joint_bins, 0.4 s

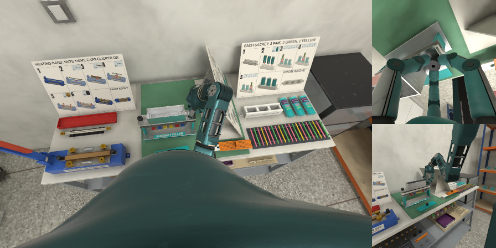R joints 25 19 103 40 -92 141, 504 -91 161, 6 16 -99, -87 -47 -13, 17, tips 0 -16 152, 14 8 151, -15 9 152. Torso joints 748. Base. Head -7 62. Camera 95 -7 823, 47 -6 -88, -12 -99 0

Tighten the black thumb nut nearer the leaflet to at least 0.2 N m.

126 124 135 118 136 142 35 128 128 128 128 128 128 128 128 128 128 128 128 128 128 128
